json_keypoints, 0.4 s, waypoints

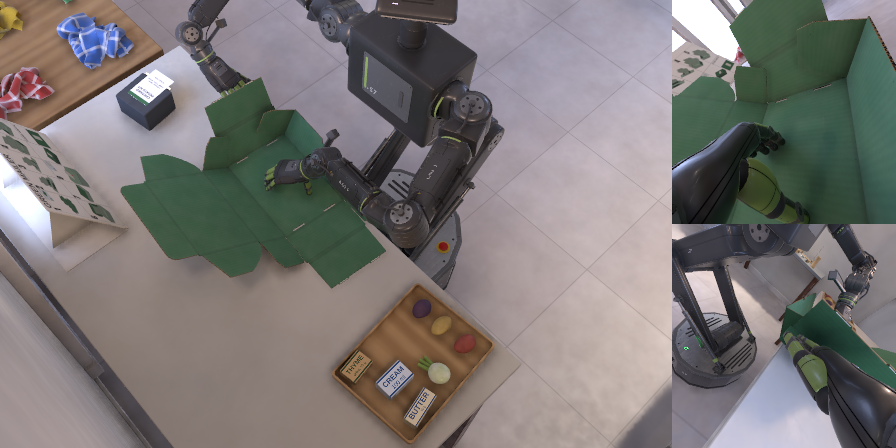R 286 -411 840, -1 8 -100, -12 99 8, 30, tips 55 104 74, 27 145 95, 5 153 103, -18 145 97, -40 123 85. L 353 -93 796, 2 -2 -100, -42 91 -3, 89, tips 15 6 125, 21 -98 125, 4 -98 126, -13 -99 121, -28 -98 106. Base. Camera 1056 772 2506, -36 -35 -87, -71 70 1
{"right": {"points": [287.1, -420.0, 959.5, 289.0, -435.5, 837.9, 283.1, -386.0, 841.8], "thumb": [55.4, 104.0, 74.2], "index": [26.8, 145.5, 94.8], "middle": [4.9, 152.7, 103.1], "ring": [-17.7, 145.4, 97.1], "little": [-39.9, 123.4, 84.9]}, "left": {"points": [351.3, -90.9, 916.3, 330.3, -43.8, 794.9, 376.7, -142.9, 797.8], "thumb": [15.1, 6.1, 124.5], "index": [21.4, -98.3, 124.9], "middle": [4.3, -98.4, 125.7], "ring": [-12.5, -99.2, 121.4], "little": [-27.8, -97.5, 105.9]}, "base": [0.0, 0.0, 0.000]}

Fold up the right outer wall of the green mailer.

{"right": {"points": [293.6, -396.8, 951.2, 295.8, -410.2, 829.2, 288.9, -359.8, 834.3], "thumb": [54.6, 104.4, 74.4], "index": [26.7, 145.4, 95.4], "middle": [2.9, 154.7, 99.8], "ring": [-18.3, 145.2, 96.3], "little": [-39.6, 121.1, 87.4]}, "left": {"points": [349.6, -87.9, 900.3, 330.9, -48.3, 779.0, 371.3, -133.8, 781.8], "thumb": [19.2, -12.1, 126.6], "middle": [4.0, -93.4, 125.6], "ring": [-12.5, -99.2, 121.8], "little": [-28.0, -99.1, 105.6]}, "base": [0.0, -0.1, 0.000]}
